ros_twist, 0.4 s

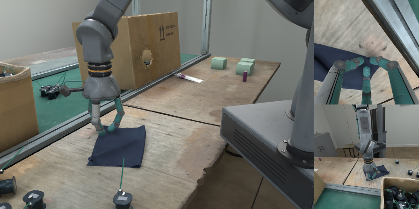R 309 467 776, 0 0 -100, 89 -46 0, 18, tips 0 -17 147, 15 9 147, -14 9 146. Camera -405 523 1115, 90 -26 -36, -27 -96 0

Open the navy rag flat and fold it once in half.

twist: {linear: {x: 0.000, y: 0.000, z: 0.000}, angular: {x: 0.00, y: 0.00, z: 0.00}}
gripper: {position: 0.008}
thumb: {thumb_x: 0.000, thumb_y: 0.015, thumb_z: 0.000}
index: {index_x: -0.014, index_y: -0.008, index_z: 0.000}
middle: {middle_x: 0.010, middle_y: -0.006, middle_z: -0.001}
